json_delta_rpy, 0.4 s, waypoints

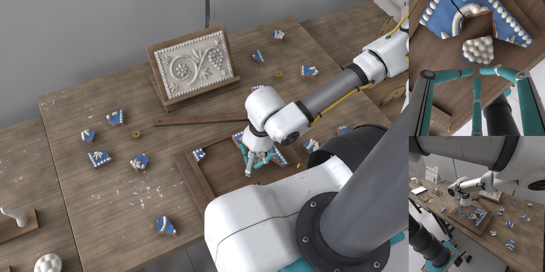R 335 -165 60, -1 0 -100, -96 -27 1, 14, tips 0 -13 199, 12 6 199, -12 7 199. Base. Camera -75 159 997, 50 -21 -84, -38 -93 0

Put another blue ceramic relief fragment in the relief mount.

{"arm": {"position": {"x": 2.4, "y": -2.4, "z": -14.8}, "rotation": {"roll": 0.1, "pitch": -0.1, "yaw": -0.1}, "thumb": {"thumb_x": 0.0, "thumb_y": -0.5, "thumb_z": 0.0}, "index": {"index_x": 0.4, "index_y": 0.7, "index_z": 0.4}, "middle": {"middle_x": -1.1, "middle_y": 0.8, "middle_z": 0.1}}, "base": {"forward": -0.1, "left": -0.5, "turn_left": 0.0}}
